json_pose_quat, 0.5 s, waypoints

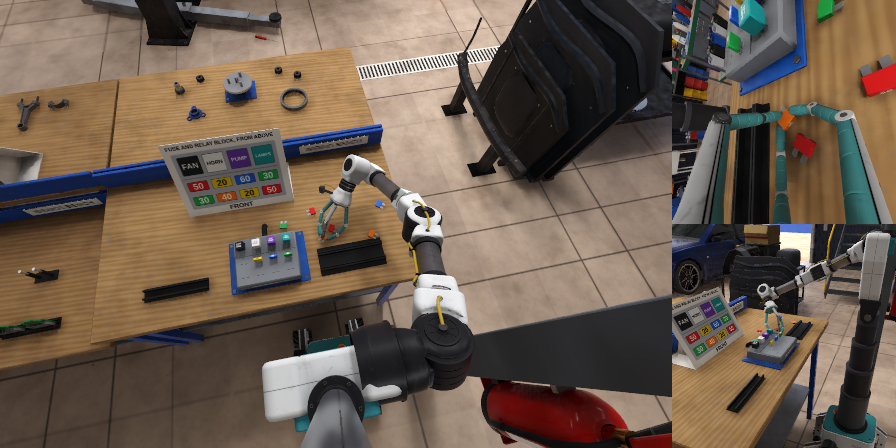R 489 -49 12, -57 52 -64, 48 -43 -77, 20, tips 0 -11 196, 18 4 198, -19 4 198. Base. Camera 37 -18 1134, 40 -7 -91, -18 -98 0
{"arm": {"position": [0.489, -0.049, 0.012], "rotation": [0.386, -0.829, -0.367, 0.170], "gripper": 0.020, "thumb": [0.000, -0.011, 0.196], "index": [0.018, 0.004, 0.198], "middle": [-0.019, 0.004, 0.198]}, "base": [0.000, 0.000, 0.000]}

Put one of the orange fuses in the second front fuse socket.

{"arm": {"position": [0.489, -0.050, 0.047], "gripper": 0.005, "index": [0.004, 0.002, 0.194], "middle": [-0.005, 0.002, 0.194]}}
